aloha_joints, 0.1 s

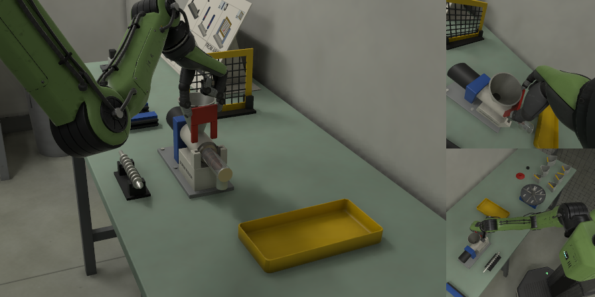R joints 9 25 107 -91 41, 493 -352 176, -6 -2 -100, 76 -65 -3, 35, tips 15 12 124, 15 80 125, 6 45 63, -10 43 56. Torso joints 887. Camera -498 -746 615, 84 30 -45, 34 -94 1
[0.155, 0.441, 1.871, -1.588, 0.716, 0.37, 0.015, 0.012, 0.124, 0.015, 0.080, 0.125, 0.006, 0.045, 0.063, -0.010, 0.043, 0.056, 0.887]

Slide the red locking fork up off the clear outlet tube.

[0.154, 0.440, 1.865, -1.579, 0.712, 0.21, 0.016, 0.025, 0.123, 0.016, 0.068, 0.124, 0.006, 0.045, 0.063, -0.010, 0.042, 0.056, 0.887]
